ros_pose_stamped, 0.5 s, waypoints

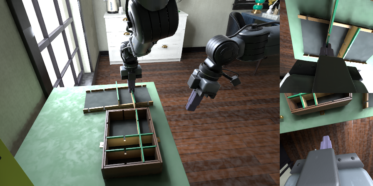R 125 29 148, 0 26 -97, 100 0 0, 0. L 396 219 57, 0 0 -100, -7 100 0, 4. Camera -300 254 518, 82 -9 -57, -11 -99 0
right_pose: {position: {x: 0.1253, y: 0.0293, z: 0.1484}, orientation: {x: -0.700, y: -0.702, z: -0.090, w: 0.092}}
right_gripper: {position: 0.0000}
left_pose: {position: {x: 0.3962, y: 0.2190, z: 0.0566}, orientation: {x: 0.034, y: -0.999, z: 0.000, w: 0.000}}
left_gripper: {position: 0.0043}

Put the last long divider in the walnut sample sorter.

right_pose: {position: {x: 0.1252, y: 0.0293, z: 0.1482}, orientation: {x: -0.701, y: -0.701, z: -0.090, w: 0.092}}
left_pose: {position: {x: 0.3889, y: 0.2206, z: 0.1191}, orientation: {x: -0.006, y: -1.000, z: 0.000, w: -0.001}}
left_gripper: {position: 0.0003}
